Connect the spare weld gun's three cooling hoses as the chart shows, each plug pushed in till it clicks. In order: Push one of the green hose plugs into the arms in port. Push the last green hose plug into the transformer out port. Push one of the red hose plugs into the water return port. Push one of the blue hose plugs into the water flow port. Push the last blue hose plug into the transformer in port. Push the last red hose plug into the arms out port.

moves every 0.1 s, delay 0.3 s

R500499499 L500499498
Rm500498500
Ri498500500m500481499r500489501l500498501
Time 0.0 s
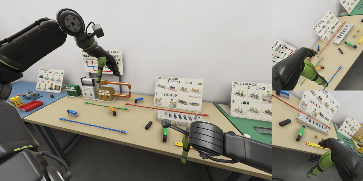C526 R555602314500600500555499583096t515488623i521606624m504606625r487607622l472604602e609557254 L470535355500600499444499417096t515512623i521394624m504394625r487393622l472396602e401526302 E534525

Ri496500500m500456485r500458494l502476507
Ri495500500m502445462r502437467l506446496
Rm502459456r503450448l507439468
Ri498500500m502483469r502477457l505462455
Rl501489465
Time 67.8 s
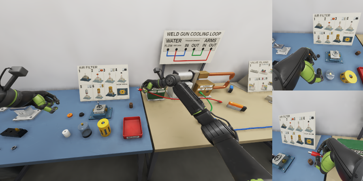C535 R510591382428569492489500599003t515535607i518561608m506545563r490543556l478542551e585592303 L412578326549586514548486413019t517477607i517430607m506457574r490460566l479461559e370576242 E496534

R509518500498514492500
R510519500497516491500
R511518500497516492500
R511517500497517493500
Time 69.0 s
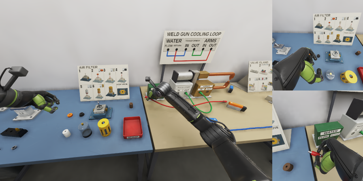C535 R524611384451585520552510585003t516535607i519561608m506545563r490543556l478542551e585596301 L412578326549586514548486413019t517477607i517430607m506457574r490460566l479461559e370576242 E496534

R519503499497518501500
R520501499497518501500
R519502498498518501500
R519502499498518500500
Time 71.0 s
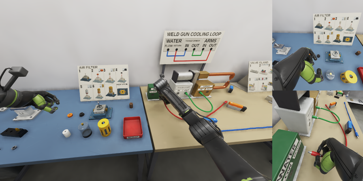C535 R554618388482588544597524492002t516536606i519561608m506545563r490543556l478542551e575594306 L412578326549586514548486413019t517477607i517430607m506457574r490460566l479461559e370576241 E496534

hold
R501499500
R502499504500496500500
R502499508499491500500
R502499509499489500500
R502499509499489500500
R501499508499493500500
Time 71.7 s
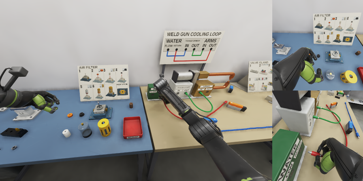C535 R554618389480588544597524495002t516536606i519561608m506545563r490543556l478542551e575594306 L412578326549586514548486413019t517477607i517430607m506457574r490460566l479461559e370576241 E496534

R501498506
R500498504
R501499502
hold
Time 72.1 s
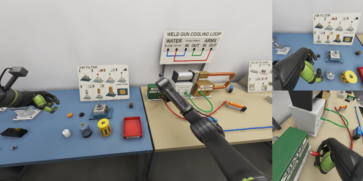C535 R554618393475589539597524508002t516536606i519561608m506545563r490543556l478542551e575592307 L412578326549586514548486413019t517477607i517430607m506457574r490460566l479461559e370576241 E496534

hold
hold
hold
hold
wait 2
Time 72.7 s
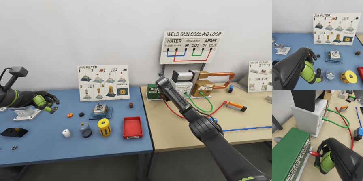C535 R554618395475589539597524509002t516536606i519561608m506545563r490543556l478542551e574591307 L412578326549586514548486413019t517477607i517430607m506457574r490460566l479461559e370576241 E496534

R503500500
R504501502
R503500504
R501498505
R500498505t506521486
R501499505
R501499504
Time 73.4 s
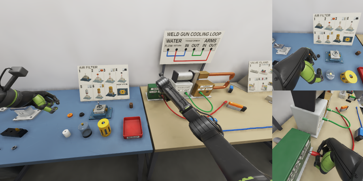C535 R554619396475589539597524508002t516536606i519561608m506545563r490543556l478542551e574591308 L412578326549586514548486413019t517477607i517430608m506457574r490460566l479461559e370576241 E496534

R501499503501500500500
hold
hold
R499496506500503500500
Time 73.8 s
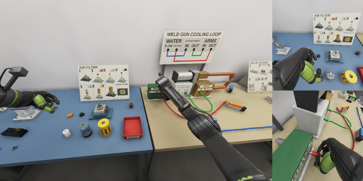C535 R554619398475589539597524508002t516536606i519561608m506545563r490543556l478542551e572589309 L412578327549586514548486413019t517477607i517430607m506457574r490460566l479461559e370576242 E496534

R497494509500505500500
R496494511501506500500
R497496511501505500500
R498496511501504501500
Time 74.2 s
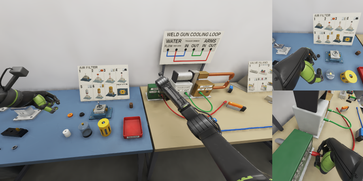C535 R554619399476589539597523507002t515536606i518561609m506545563r490543556l478542551e571589310 L412578327549586514548486413019t517477607i517430607m506457574r490460566l479461559e370576242 E496534

R498496509501504501500
R498497507501504500500
R498497506501503500500
R499498504501502500500
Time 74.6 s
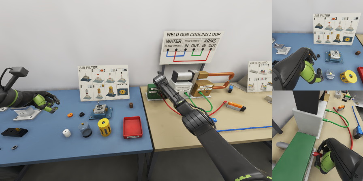C535 R553618402479589541597524500002t515536606i518562609m506545563r490543556l478542551e566585312 L412578327549586514548486413019t517477607i517430607m506457574r490460566l479461559e370576242 E496534

Rt507520488i504479486
R499498502
hold
hold
